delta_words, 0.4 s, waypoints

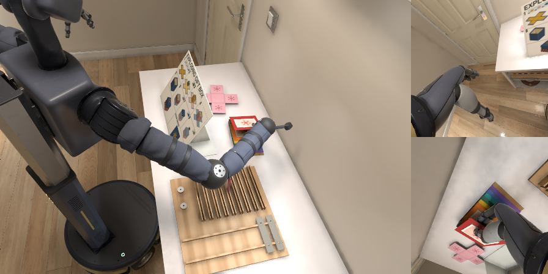R 278 927 819, -10 36 93, 8 93 -35, 0, tips 15 39 124, 23 53 125, 6 52 125, -10 43 56, -22 42 51. L -501 660 1096, 0 100 0, -66 0 -75, 96, tips 15 12 123, 21 -106 124, 4 -106 125, -13 -107 122, -28 -104 102. Base. Camera 1002, 5 78 63, 100 -6 0

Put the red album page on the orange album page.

R down 6 tipleft 1t501520492i498492496m499489494r500500500l501500500 L right 1 B500500500
